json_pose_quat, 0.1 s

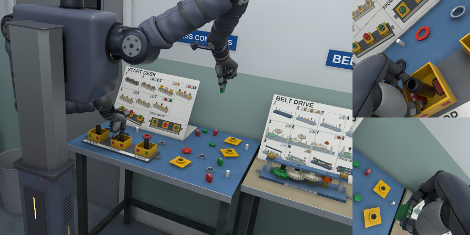R 461 -419 325, -2 -14 -99, 99 -13 0, 10, tips 15 30 124, 15 63 125, 6 45 63, -10 43 56, -22 42 51. L 328 -11 42, 1 4 -100, -100 6 0, 9, tips 15 -29 124, 16 -63 125, 7 -43 68, -10 -41 60, -21 -40 55. Camera -843 -676 700, 88 30 -38, 36 -93 8
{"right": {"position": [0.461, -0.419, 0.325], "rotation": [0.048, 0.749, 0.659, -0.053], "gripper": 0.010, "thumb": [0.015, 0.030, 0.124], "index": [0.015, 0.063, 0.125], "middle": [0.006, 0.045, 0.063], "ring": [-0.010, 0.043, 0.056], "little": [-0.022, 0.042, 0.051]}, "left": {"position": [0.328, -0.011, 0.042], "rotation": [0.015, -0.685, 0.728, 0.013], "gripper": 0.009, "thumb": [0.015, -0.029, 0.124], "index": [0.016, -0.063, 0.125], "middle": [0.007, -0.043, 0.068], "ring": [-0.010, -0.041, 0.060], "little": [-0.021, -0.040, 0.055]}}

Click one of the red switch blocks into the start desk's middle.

{"right": {"gripper": 0.000, "thumb": [0.020, 0.066, 0.108], "index": [0.022, 0.028, 0.107]}, "left": {"position": [0.329, -0.011, 0.038], "rotation": [0.015, -0.685, 0.728, 0.014], "gripper": 0.000, "thumb": [0.019, -0.065, 0.109], "index": [0.021, -0.031, 0.109], "middle": [0.007, -0.043, 0.065], "ring": [-0.010, -0.041, 0.058], "little": [-0.021, -0.041, 0.053]}}
